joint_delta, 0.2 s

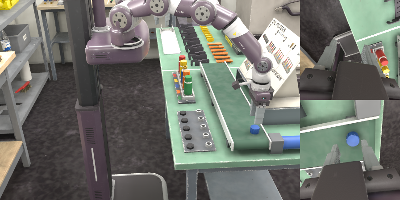R joints 24 67 18 50 0 45 -23, 538 -397 981, -1 1 -100, -1 -100 -1, 49. L joints 57 25 18 114 0 23 0, 245 476 1111, 0 0 -100, 84 -55 0, 57. Torso joints 911. Base. Camera 112 -1519 1683, 2 88 -47, 100 -4 -4

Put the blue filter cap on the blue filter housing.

R502508498494500499498500 B500500500
